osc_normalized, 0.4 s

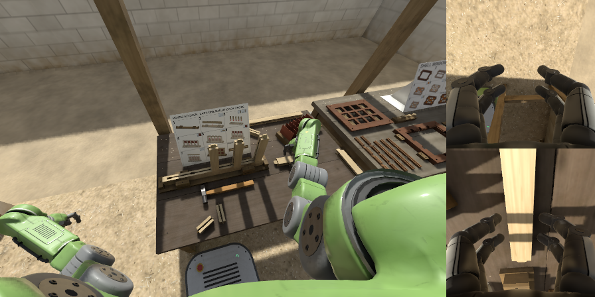R 503 -524 775, -1 0 -100, -100 7 1, 56, tips 19 -36 147, 18 36 147, -18 36 147, -18 -36 147. L 402 605 757, 9 12 -99, 100 0 9, 50, tips 18 33 147, 18 -33 146, -18 -33 146, -18 33 147. Base. Head -14 53. Camera 106 -18 1539, 59 -15 -80, -24 -97 0

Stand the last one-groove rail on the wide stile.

[-0.001, 0.000, -0.086, 0.000, 0.000, 0.000, 0.12, 0.000, 0.000, 0.000, 0.000, 0.000, 0.000, 0.000, 0.000, 0.000, 0.000, 0.000, 0.000, 0.000, 0.000, 0.000, 0.000, 0.000, 0.000, 0.21, 0.000, 0.000, 0.000, 0.000, 0.000, 0.000, 0.000, 0.000, 0.000, 0.000, 0.000, 0.000, 0.000, 0.000, 0.000, 0.000, 0.000]
